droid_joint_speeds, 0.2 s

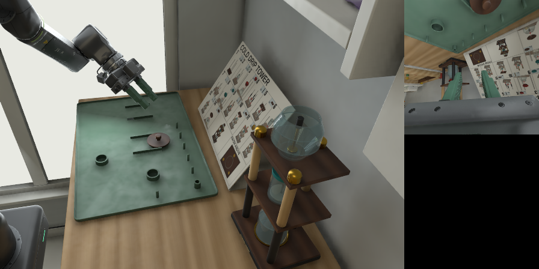R joints -62 43 92 -54 69 131, 467 333 197, 61 -47 -64, 61 79 0, 36. Torso joints 511. Base. Camera 416 -498 734, 19 76 -62, 97 -22 3

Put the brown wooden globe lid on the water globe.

[-0.22, 0.52, -0.24, 0.04, -0.05, 0.34, 0.67, 0.000, 0.000, 0.000, 0.00]
